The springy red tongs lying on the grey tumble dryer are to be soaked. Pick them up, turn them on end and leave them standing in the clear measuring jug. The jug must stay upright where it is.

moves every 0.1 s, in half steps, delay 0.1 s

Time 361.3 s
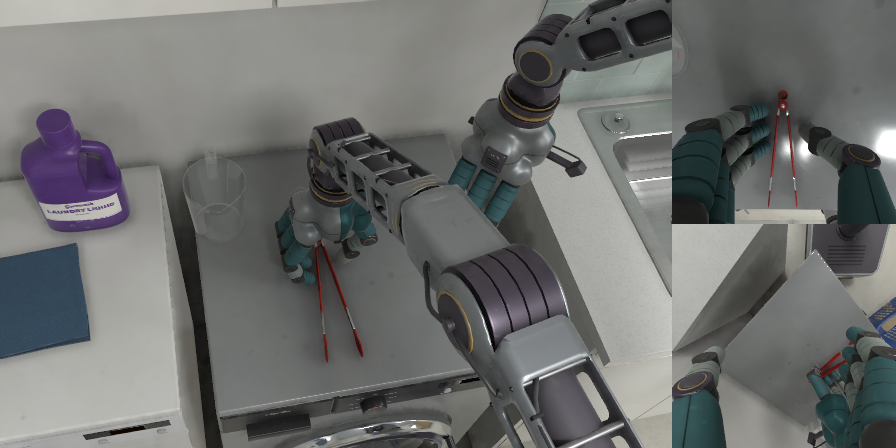C557 R588745423500600500445500417202t500381732i537616735m500616735r463616735e645578368 L521797420500600500598500521047t500539732i537463734m500464734r463464734e558660326

Lt500495500i500505500m500504500r500504500
Lt500495500i500505500m500504500r500504500
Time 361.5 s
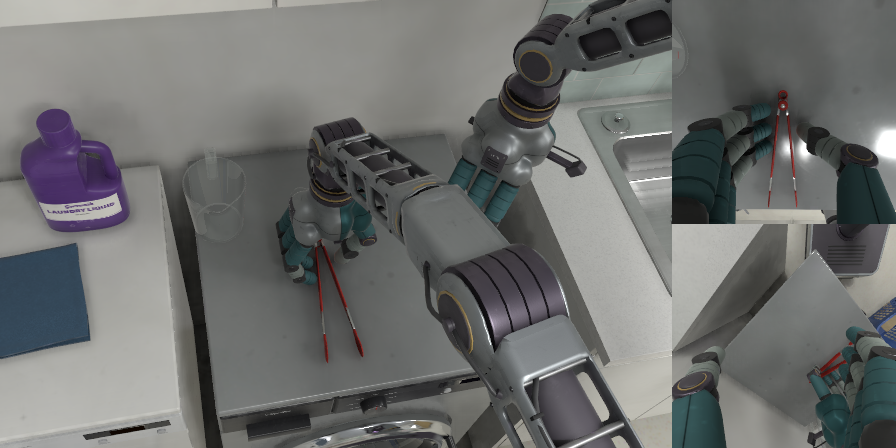C557 R588745423500600500445500417202t500381732i537616735m500616735r463616735e645578368 L521797420500600500598500521041t500536732i537467734m500466734r463466734e558660326

Lt500495500i500505500m500504500r500504500
Lt500495500i500505500m500504500r500499500
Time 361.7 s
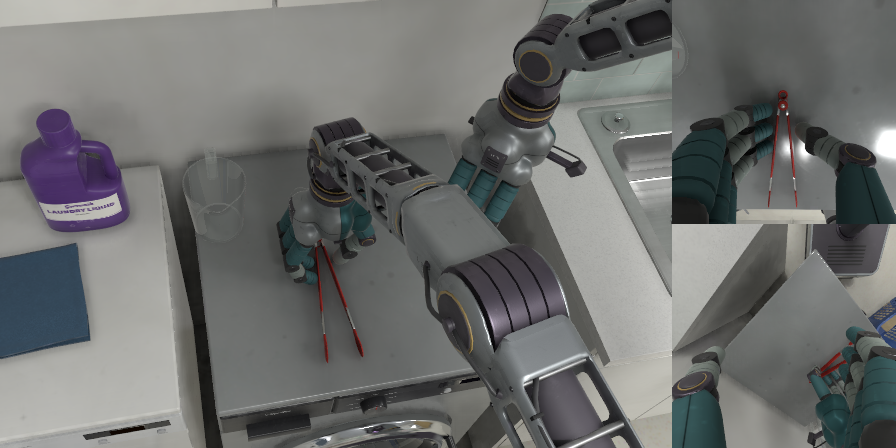C557 R588745423500600500445500417202t500381732i537616735m500616735r463616735e645578368 L521797420500600500598500521036t500533732i537469734m500469734r463468734e558660326

Lt500495500i500505500m500504500r500499500
Lt500495500i500505500m500504500
